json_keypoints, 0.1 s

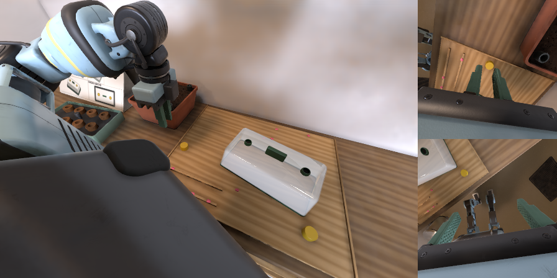R 339 -136 271, 0 0 -100, 0 -100 0, 110. L 332 372 141, -2 2 -100, 86 51 0, 21. Base. Head 46 48. Camera 193 57 414, 47 48 -74, 72 -70 0
{"right": {"points": [339.2, -136.3, 390.9, 339.3, -71.5, 270.8, 339.2, -201.5, 271.0]}, "left": {"points": [333.7, 369.5, 261.2, 349.6, 382.9, 141.2, 314.0, 361.8, 141.3]}, "base": [0.0, 0.0, 0.000], "head": [0.798, 0.831]}

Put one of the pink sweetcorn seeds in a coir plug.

{"right": {"points": [339.0, -136.5, 391.0, 339.1, -71.6, 270.9, 339.0, -201.6, 271.0]}, "left": {"points": [347.5, 324.2, 262.2, 363.6, 337.1, 142.2, 328.0, 316.1, 142.3]}, "base": [-0.1, 0.0, 0.000]}
